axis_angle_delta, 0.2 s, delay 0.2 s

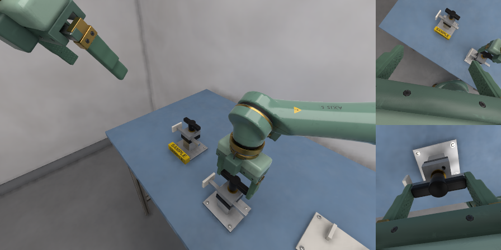R 424 -77 982, -1 0 -100, -67 -74 1, 83. L 417 206 1279, 55 -18 -82, -35 -94 -3, 110. Base. Camera 155 11 1375, 77 10 -63, 13 -99 0

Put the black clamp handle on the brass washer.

right position: -0.1 0.0 0.0; rotation: 0.00 0.00 -1.00 15.8; gripper: 7.3
left position: 0.0 0.0 0.0
base: 0.0 0.0 0.0
